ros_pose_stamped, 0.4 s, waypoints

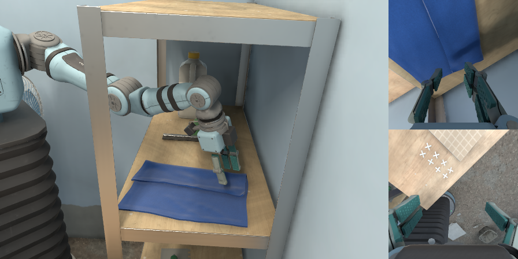R 553 -212 245, 0 0 -100, 0 -100 0, 120. L 560 448 235, 13 31 -94, -28 92 26, 45. Camera 944 -50 647, -65 63 -43, 68 73 4
right_pose: {position: {x: 0.5526, y: -0.2117, z: 0.2452}, orientation: {x: 1.000, y: 0.000, z: -0.001, w: 0.001}}
right_gripper: {position: 0.1200}
left_pose: {position: {x: 0.5601, y: 0.4479, z: 0.2348}, orientation: {x: -0.131, y: 0.977, z: 0.147, w: 0.087}}
left_gripper: {position: 0.0449}

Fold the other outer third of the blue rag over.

right_pose: {position: {x: 0.5526, y: -0.2120, z: 0.2452}, orientation: {x: 1.000, y: 0.000, z: 0.000, w: 0.000}}
left_pose: {position: {x: 0.5557, y: 0.4017, z: 0.2346}, orientation: {x: 0.247, y: 0.960, z: 0.127, w: 0.021}}
